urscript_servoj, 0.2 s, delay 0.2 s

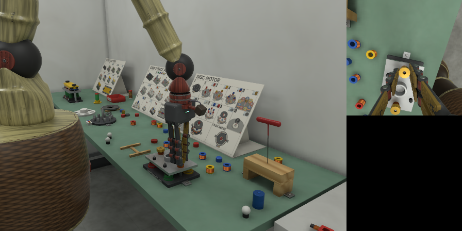R joints 27 11 41 100 0 26 -140, 455 -215 83, 0 0 -100, -92 -39 0, 27. Torso joints 260. Base. Camera 98 -934 449, 40 87 -28, 91 -42 -1
servoj([0.4682, 0.2001, 0.7213, 1.7529, -0.0025, 0.4600, -2.4351])
rq_move(203)
set_torso([0.260])
set_base([0.000, 0.000, 0.0000])

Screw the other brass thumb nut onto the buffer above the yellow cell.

servoj([0.4688, 0.2032, 0.7248, 1.7525, 0.0068, 0.4508, -1.8010])
rq_move(255)
set_base([0.000, 0.000, 0.0002])
